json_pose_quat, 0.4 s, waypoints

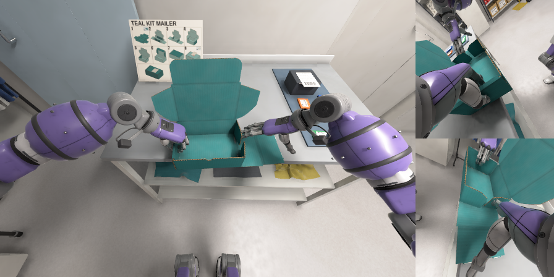R 450 -225 862, -5 -12 -99, 43 89 -13, 96, tips 17 -31 114, 26 143 96, 4 155 101, -17 145 97. L 432 112 868, 7 6 -100, -8 100 5, 3, tips 14 -37 124, 22 -55 123, 5 -55 123, -10 -43 55. Base. Head 0 54. Camera 150 0 1326, 58 0 -81, 0 -100 0
{"right": {"position": [0.450, -0.225, 0.862], "rotation": [0.012, -0.224, -0.973, 0.062], "gripper": 0.096, "thumb": [0.017, -0.031, 0.114], "index": [0.026, 0.143, 0.096], "middle": [0.004, 0.155, 0.101], "ring": [-0.017, 0.145, 0.097]}, "left": {"position": [0.432, 0.112, 0.868], "rotation": [0.036, -0.038, 0.998, 0.028], "gripper": 0.003, "thumb": [0.014, -0.037, 0.124], "index": [0.022, -0.055, 0.123], "middle": [0.005, -0.055, 0.123], "ring": [-0.010, -0.043, 0.055]}, "base": [0.000, 0.000, 0.000], "head": [0.001, 0.951]}

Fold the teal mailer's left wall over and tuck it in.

{"right": {"position": [0.436, -0.203, 0.864], "rotation": [0.012, -0.221, -0.973, 0.060], "middle": [0.005, 0.157, 0.098], "ring": [-0.018, 0.145, 0.098]}, "left": {"rotation": [0.035, -0.038, 0.998, 0.028], "gripper": 0.000, "thumb": [0.019, -0.073, 0.104], "index": [0.021, -0.040, 0.117], "middle": [0.005, -0.043, 0.116], "ring": [-0.010, -0.043, 0.056]}, "head": [0.003, 0.950]}
